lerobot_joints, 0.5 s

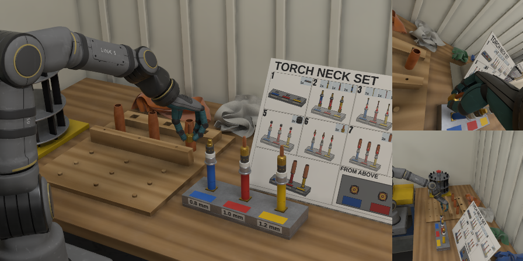R joints -42 6 -50 113 -27 36 54, 489 -89 132, -1 1 -100, 75 -66 -1, 11, tips 13 26 104, 17 51 105, 4 49 105. Torso joints 470. Base. Camera -610 -789 792, 76 47 -45, 51 -86 -5
{"j1.pos": -42.4, "j2.pos": 5.8, "j3.pos": -49.5, "j4.pos": 112.8, "j5.pos": -27.3, "j6.pos": 36.0, "j7.pos": 53.8, "grip.pos": 14, "thumb_x.pos": 13.0, "thumb_y.pos": 26.2, "thumb_z.pos": 104.1, "index_x.pos": 17.4, "index_y.pos": 50.7, "index_z.pos": 105.5, "middle_x.pos": 3.6, "middle_y.pos": 49.1, "middle_z.pos": 105.4, "t1.pos": 469.7, "forward.pos": 0.0, "left.pos": 0.0, "turn_left.pos": 0.0}

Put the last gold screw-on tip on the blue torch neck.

{"j1.pos": -26.4, "j2.pos": 4.0, "j3.pos": -51.4, "j4.pos": 110.6, "j5.pos": 34.7, "j6.pos": 39.7, "j7.pos": -53.0, "grip.pos": 0, "thumb_x.pos": 13.8, "thumb_y.pos": 33.6, "thumb_z.pos": 102.2, "index_x.pos": 17.1, "index_y.pos": 45.6, "index_z.pos": 104.0, "middle_x.pos": 4.0, "middle_y.pos": 46.0, "middle_z.pos": 104.2, "t1.pos": 469.7, "forward.pos": 0.1, "left.pos": 0.2, "turn_left.pos": 0.0}
